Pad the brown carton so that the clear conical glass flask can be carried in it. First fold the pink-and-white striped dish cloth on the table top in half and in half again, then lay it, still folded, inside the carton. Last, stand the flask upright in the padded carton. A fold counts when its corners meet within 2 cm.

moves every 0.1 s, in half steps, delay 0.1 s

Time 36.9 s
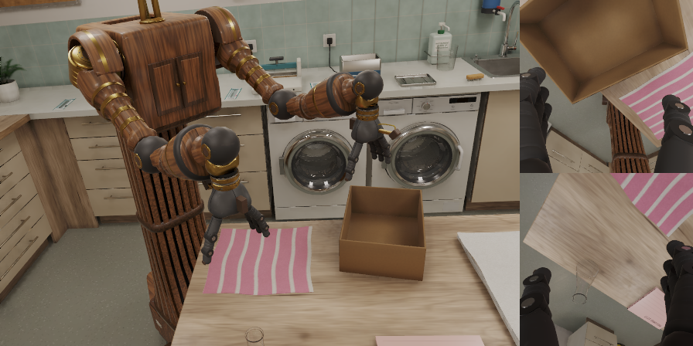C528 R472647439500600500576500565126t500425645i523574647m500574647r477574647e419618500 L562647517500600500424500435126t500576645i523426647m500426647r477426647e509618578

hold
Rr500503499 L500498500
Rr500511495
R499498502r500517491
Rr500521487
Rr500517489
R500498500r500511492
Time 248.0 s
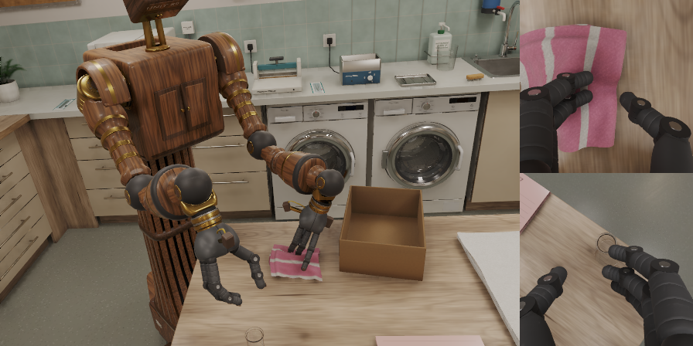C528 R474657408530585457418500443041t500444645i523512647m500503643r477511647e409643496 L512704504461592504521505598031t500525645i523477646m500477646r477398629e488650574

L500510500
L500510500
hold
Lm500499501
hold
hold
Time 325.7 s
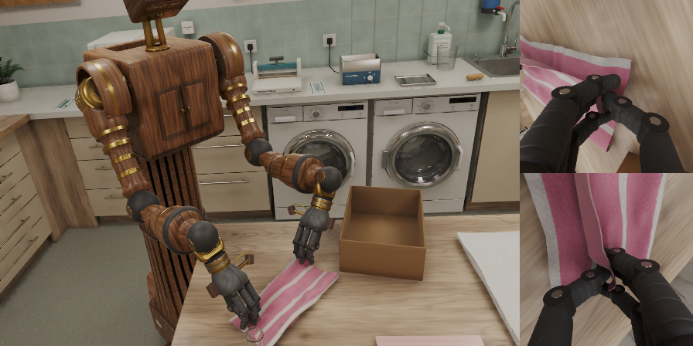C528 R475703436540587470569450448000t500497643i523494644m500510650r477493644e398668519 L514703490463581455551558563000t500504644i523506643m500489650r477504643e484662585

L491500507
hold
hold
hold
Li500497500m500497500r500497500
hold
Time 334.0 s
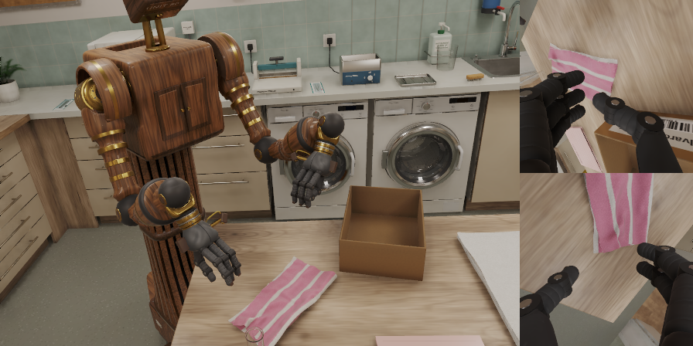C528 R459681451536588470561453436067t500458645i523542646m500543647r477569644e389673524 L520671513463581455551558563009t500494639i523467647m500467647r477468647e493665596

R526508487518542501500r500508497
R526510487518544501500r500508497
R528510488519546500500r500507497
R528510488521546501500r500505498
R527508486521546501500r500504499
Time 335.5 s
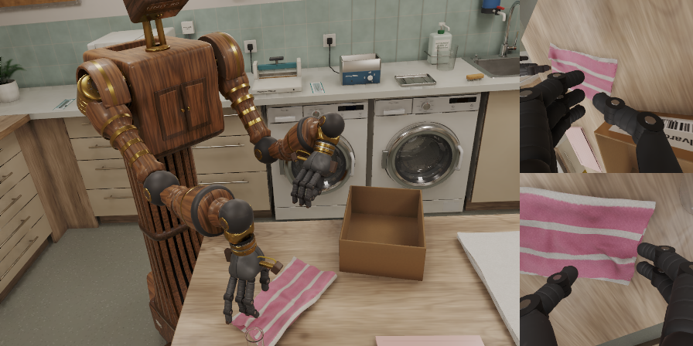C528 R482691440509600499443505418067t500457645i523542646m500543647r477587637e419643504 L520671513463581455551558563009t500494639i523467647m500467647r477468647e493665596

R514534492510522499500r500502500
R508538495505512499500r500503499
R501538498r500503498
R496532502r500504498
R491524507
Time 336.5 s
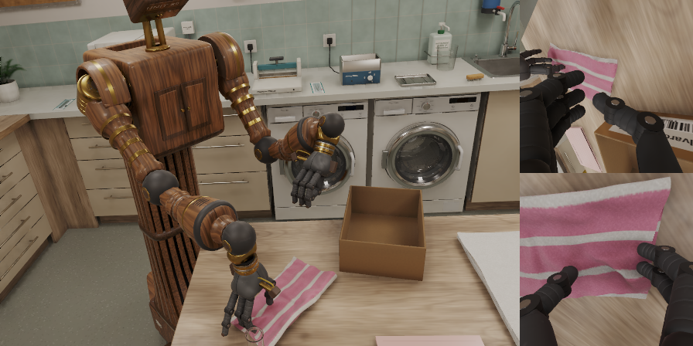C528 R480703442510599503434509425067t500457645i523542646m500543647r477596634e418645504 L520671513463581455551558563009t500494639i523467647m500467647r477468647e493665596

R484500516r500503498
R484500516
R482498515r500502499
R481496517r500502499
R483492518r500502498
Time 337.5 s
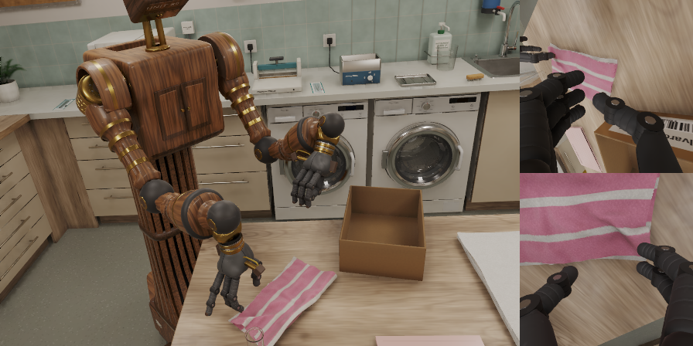C528 R473693450510599503434509425067t500457645i523542646m500543647r477603628e412656511 L520671513463581455551558563009t500494639i523467647m500467647r477468647e493665596

hold
hold
hold
Rt500510500i500493500m500492500
hold
Rt500510500i500493500m500492500
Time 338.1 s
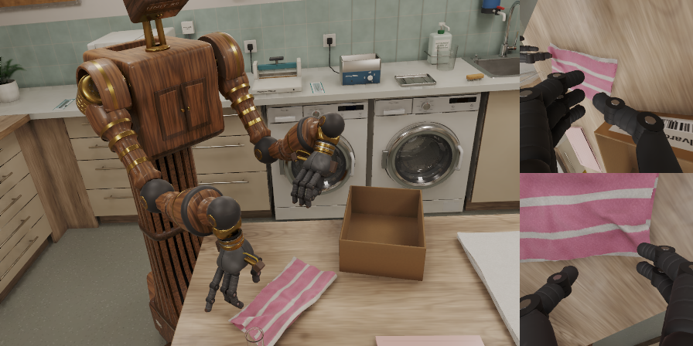C528 R473692451509599503434509425061t500461645i523540647m500540647r477602629e413655511 L520671513463581455551558563009t500494639i523467647m500467647r477468647e493665596

Rt500509500i500494500m500493500
Rt500508500i500494500m500494500
Ri500494500
Rt500504500i500496500
hold
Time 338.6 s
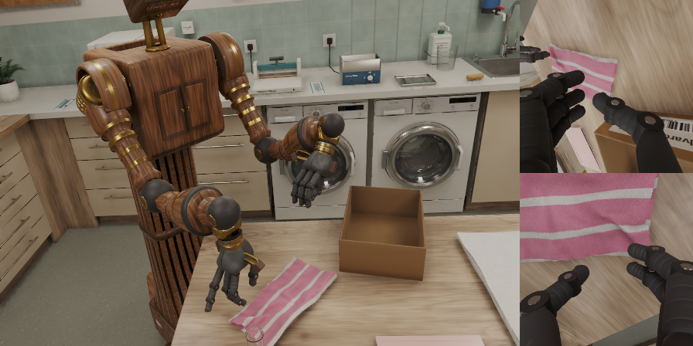C528 R473692451509599503434509425041t500472645i523531647m500531647r477602629e413655511 L520671513463581455551558563009t500494639i523467647m500467647r477468647e493665596

hold
hold
R513506482499500502500
R527514462498500503500
R534516455495500504500 L500500500
R535518453495500504500
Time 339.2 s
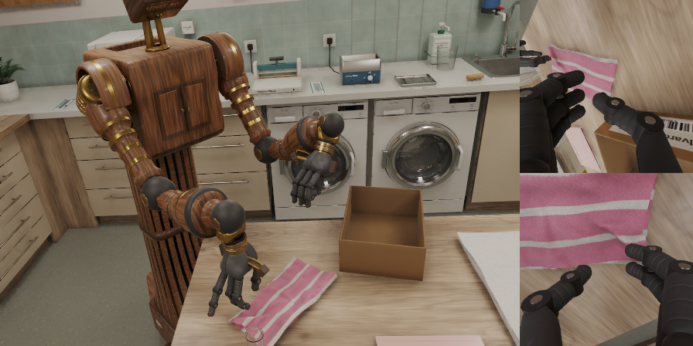C528 R477694445507600502434507425039t500474645i523529647m500530647r477602629e417648506 L520671513463581455551558563009t500494639i523467647m500467647r477468647e493665596

R531520456495500504500
R523526465496500502500
R514530480497500501500
R504530493
R498524503
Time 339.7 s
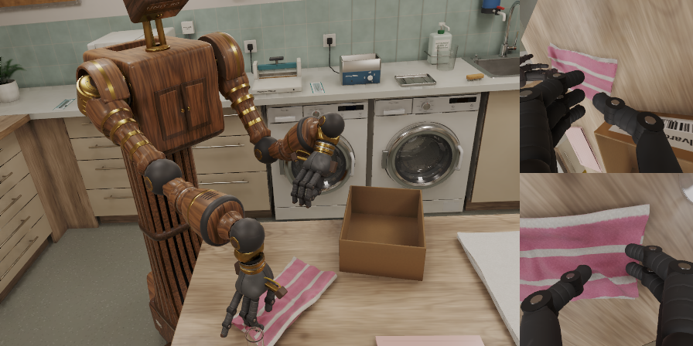C528 R483701436504600500434503425039t500474645i523529647m500530647r477602629e423633499 L520671513463581455551558563009t500494639i523467647m500467647r477468647e492665596

R489512510
R482502515
R478500517
R480500518
R481500517
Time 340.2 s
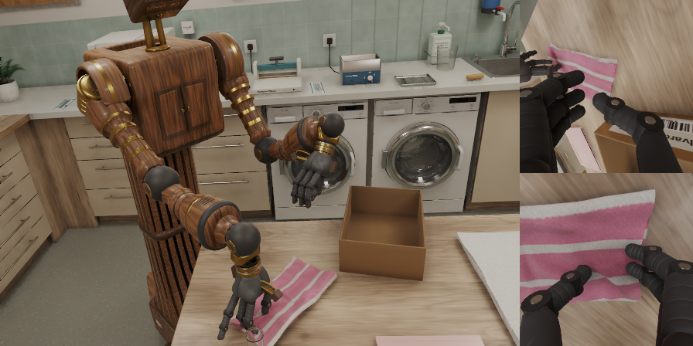C528 R479704439505600499434503425039t500474645i523529647m500530647r477602629e419644504 L520671513463581455551558563009t500494639i523467647m500467647r477468647e493665596

R481500517
R480500518
R480498518
R481498517
R479500516
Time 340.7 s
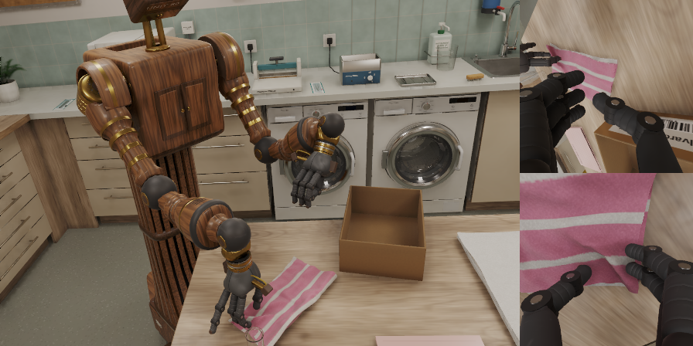C528 R474704444505600499434503425039t500474645i523529647m500530647r477602629e414653509 L520671513463581455551558563009t500494639i523467647m500467647r477468647e493665596

R478500517
R480500518
R481498517
R481498517
R481500517
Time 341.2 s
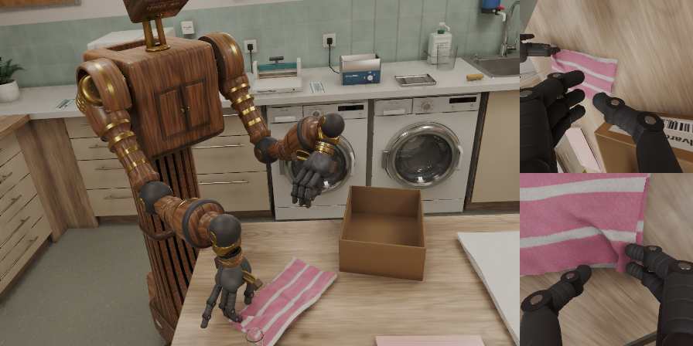C528 R468704449505600499434503425039t500474645i523529647m500530647r477602629e409659514 L520671513463581455551558563009t500494639i523467647m500467647r477468647e493665596

R482496519
R482486519
R486472520
R493454517
R500444512
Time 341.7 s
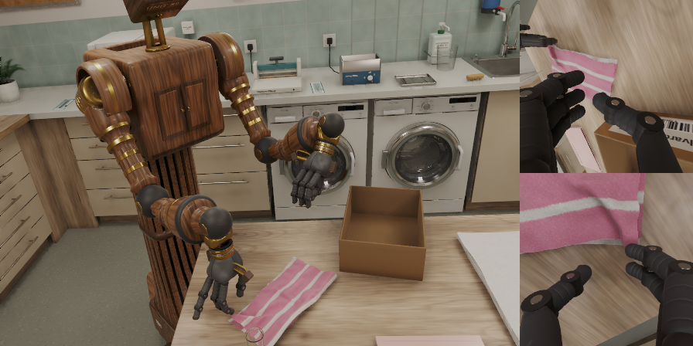C528 R464701453505600499434503425039t500474645i523529647m500530647r477602629e406663517 L520671513463581455551558563009t500494639i523467647m500467647r477468647e493665596

R502450508
R501466505
R501484503
hold
R500498500
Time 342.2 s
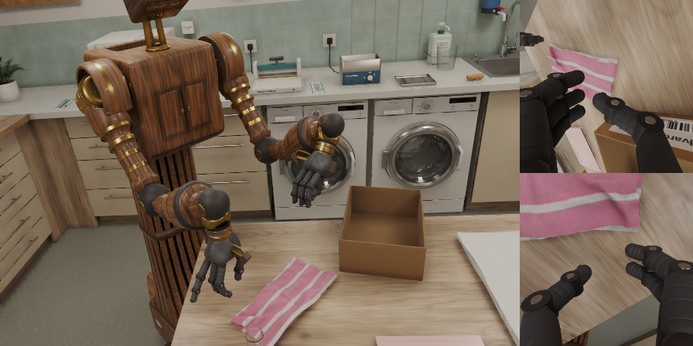C528 R464690456505600500434503425039t500474645i523529647m500530647r477602629e408661517 L520671513463581455551558563009t500494639i523467647m500467647r477468647e493665596

hold
Rt500495500i500505500m500504500
Rt500490500i500507500m500507500
Rt500490500i500507500
Rt500490500i500507500m500506500
Rt500490500i500507500m500506500
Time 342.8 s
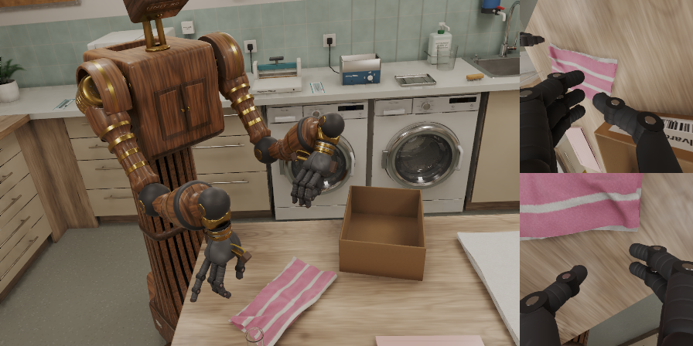C528 R464690456505600500434503425052t500466645i523536647m500536647r477602629e408661516 L520671513463581455551558563009t500494639i523467647m500467647r477468647e493665596

Ri500506500m500506500
hold
hold
Rt500499500
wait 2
R518500501
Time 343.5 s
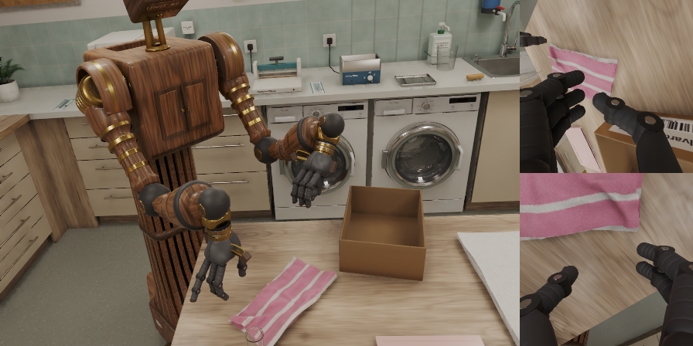C528 R464690456505600500434503425067t500458645i523542647m500542647r477602629e408661516 L520671513463581455551558563009t500494639i523467647m500467647r477468647e493665596

R539498505497498501500
R559496507496498502500
R572498508498498503500
R578496509498498503500
R577496508498498503500
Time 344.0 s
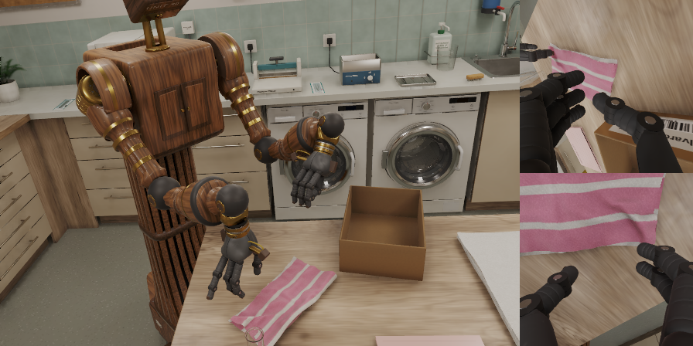C528 R478690457502600498435500424067t500458645i523542647m500542647r477602629e421653517 L520671513463581455551558563009t500494639i523467647m500467647r477468647e492665596

R572496508
R565498508497500501500
R550498506496500502500
R533496503
R515498502
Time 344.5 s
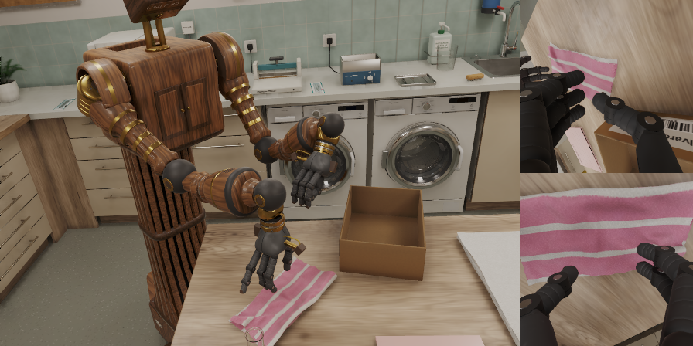C528 R496689459499600497436497423067t500458645i523542647m500542647r477602629e432641516 L520671513463581455551558563009t500494639i523467647m500467647r477468647e492665596

hold
hold
R498498499
R500502500
R500516500
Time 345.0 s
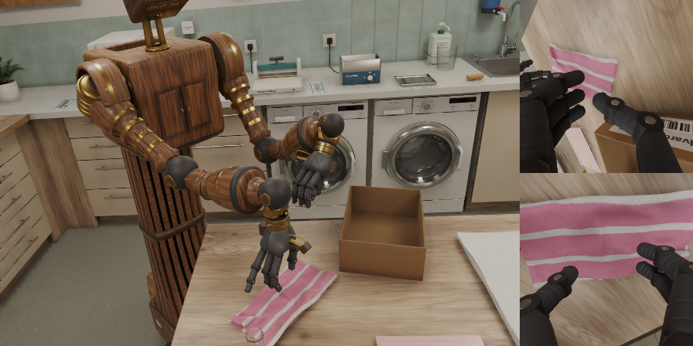C528 R497689458500600496436497423067t500458645i523542647m500542647r477602629e432641516 L520671513463581455551558563009t500494639i523467647m500467647r477468647e492665596

R498530499
R497538498503500499500
R497540498
R498536496
R497532498
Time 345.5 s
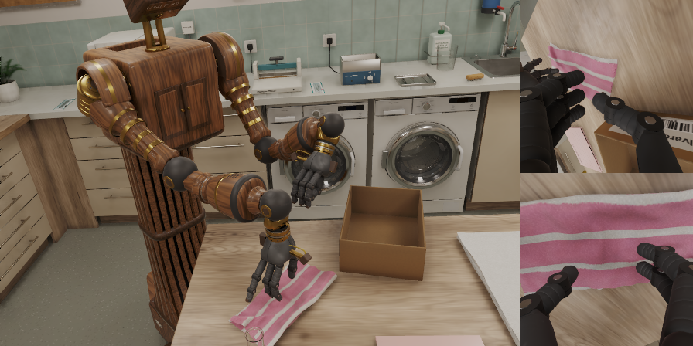C528 R496698458500600498436498423067t500458645i523542647m500542647r477602629e431641515 L520671513463581455551558563009t500494639i523467647m500467647r477468647e493665596

R498526499
R500520500
R500516500
R499516502
hold
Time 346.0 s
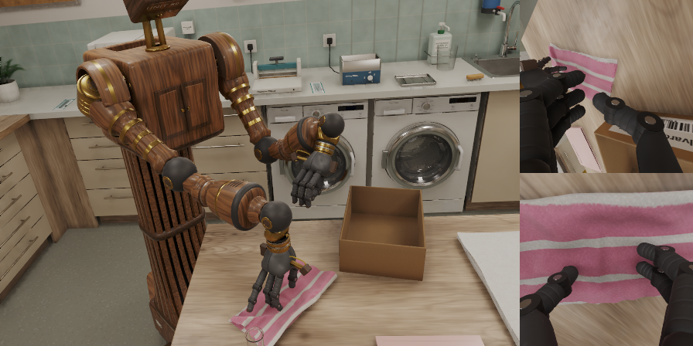C528 R496705458500600498436498423067t500458645i523542647m500542647r477602629e431641514 L520671513463581455551558563009t500494639i523467647m500467647r477468647e493665596

R500502500
hold
hold
R500504500
R500506500
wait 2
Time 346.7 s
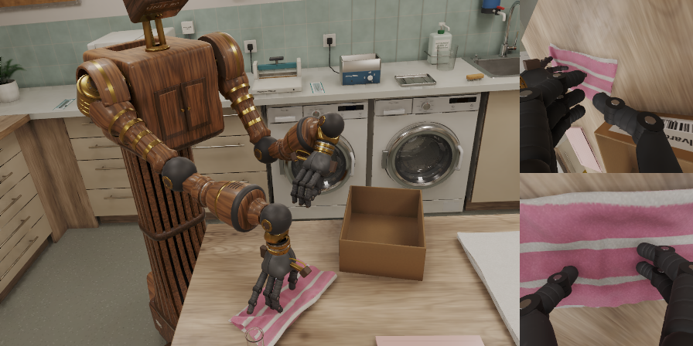C528 R496706458500600498436498423067t500458645i523542647m500542647r477602629e431641514 L520671513463581455551558563009t500494639i523467647m500467647r477468647e492665596

Rt500510500i500493500m500492500
Rt500507501i500496501m500495501
Rt500508501i500496501m500495500
Rt500507501i500496501m500495500
Rt500508501i500495501m500494501
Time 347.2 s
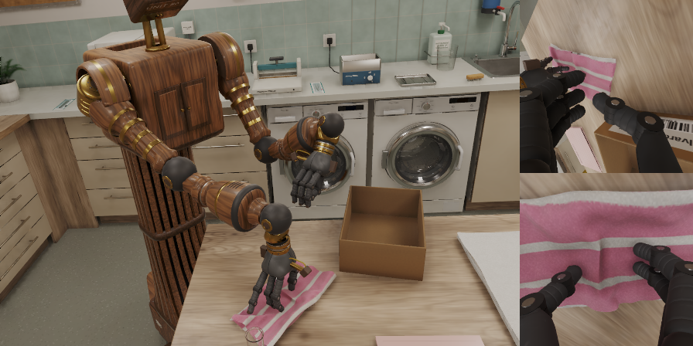C528 R496706458501600498436499423057t500463646i523537648m500537647r477602629e431640514 L520671513463581455551558563009t500494639i523467647m500467647r477468647e492665596

Rt500508501i500495501
Rt500509500i500495500m500495500
Rt500509500i500494500m500494500
Rt500509500i500494500m500494500
Rt500509500i500494500m500494500
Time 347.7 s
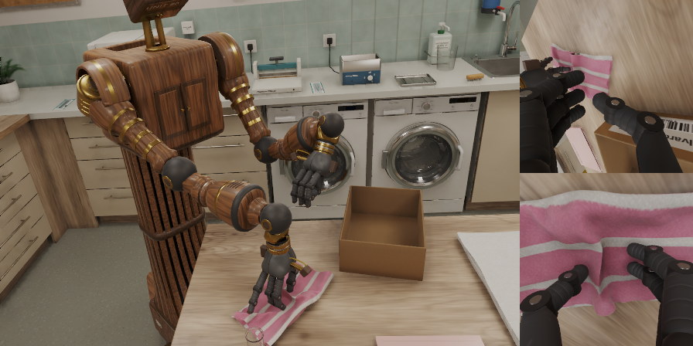C528 R497705458501600498436499423040t500472646i523530648m500530648r477602629e431640514 L520671513463581455551558563009t500494639i523467647m500467647r477468647e493665596

Rt500509500i500494500m500494500
Rt500509499i500494500m500494500
Rt500509499i500494500m500494500
Rt500509498i500494499m500494499
Rt500509498i500494499m500494499
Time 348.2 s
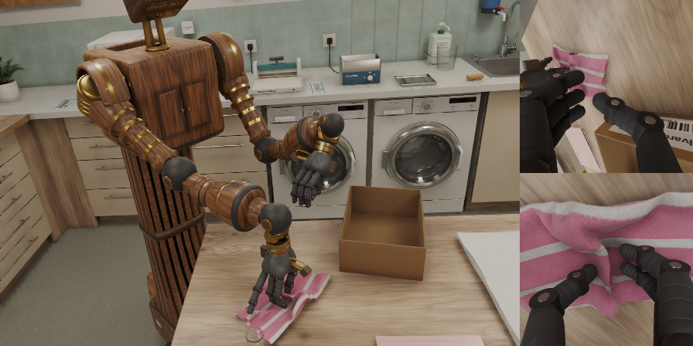C528 R496705458500600498436498423022t500483645i523522648m500523648r477602629e431641514 L520671513463581455551558563009t500494639i523467647m500467647r477468647e493665596

Rt500509498i500494499m500494499
Rt500508499i500495500m500495500
Rt500507499i500495500m500495500
Ri500496499m500495499
Rm500494499
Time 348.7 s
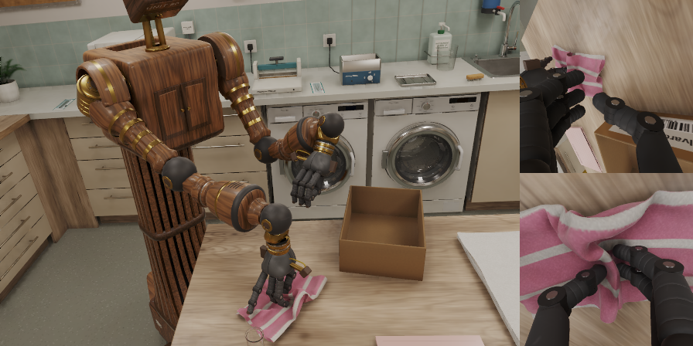C528 R496706457500600497436498423005t500493644i523515647m500516647r477602629e431641514 L520671513463581455551558563009t500494639i523467647m500467647r477468647e493665596

Rm500495499
Ri500499500m500495499
Rm500495499
hold
R499500502m500495499
R499498502
Rm500494499
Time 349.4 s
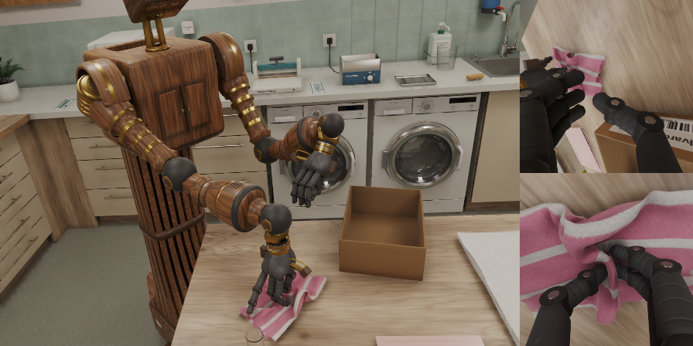C528 R496706458500600497436498423002t500493644i523513646m500512646r477602629e431641514 L520671513463581455551558563009t500494639i523467647m500467647r477468647e493665596

hold
hold
Rt500503498i500498500m500492497
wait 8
R500484500
R500468500
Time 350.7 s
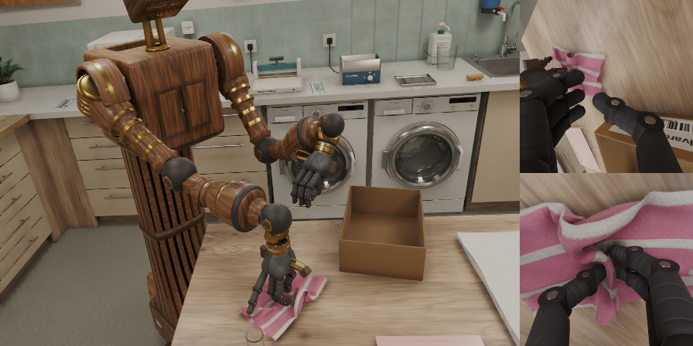C528 R496705458500600498436498423002t500492644i523512646m500511646r477602629e431641514 L520671513463581455551558563009t500494639i523467647m500467647r477468647e493665596

R499460502
R499456502499498497500
R500448500500496496500
R498442499501494494500
R498438499501494494500
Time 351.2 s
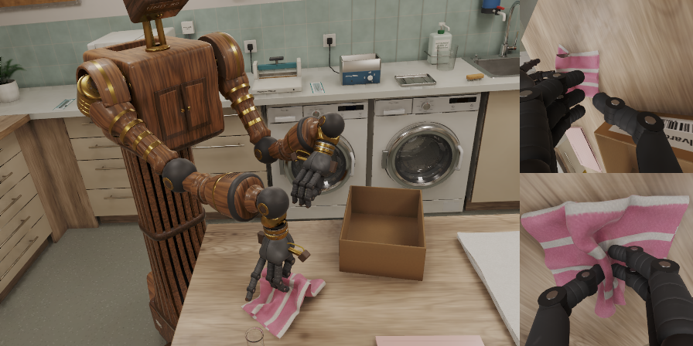C528 R496693458503600497437500422001t500491644i523511646m500511646r477602629e430642515 L520671513463581455551558563009t500494639i523467647m500467647r477468647e493665596

R497440501502494492500
R500440500502492492500
R502444497502488492500
R509454489502480492500
R514466485505470491500
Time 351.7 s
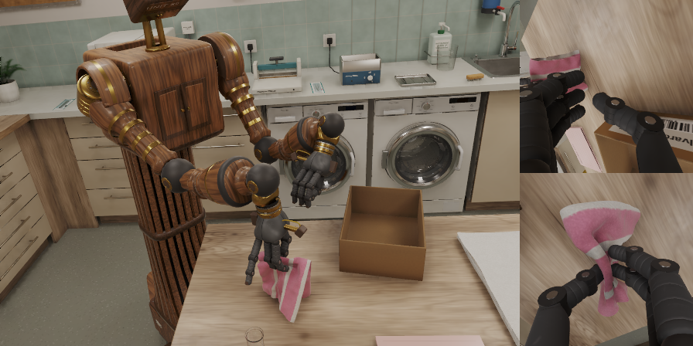C528 R497676457511599500448506415001t500491644i523511646m500511646r477602629e430641513 L520671513463581455551558563009t500494639i523467647m500467647r477468647e493665596

R520474477508460491500
R523478472506456490500
R522480474506458490500
R517484480505464491500
R514488485504474493500
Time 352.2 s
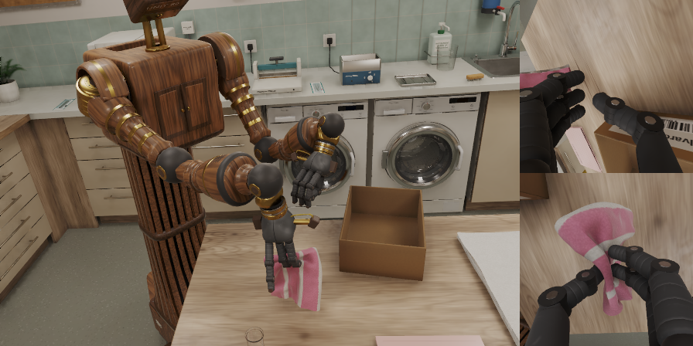C528 R503670451517598511481514403001t500491644i523511646m500511646r477602629e431628504 L520671513463581455551558563009t500494639i523467647m500467647r477468647e493665596

R509492489500482496500
R503494495499492497500
hold
hold
R500500500500500500500
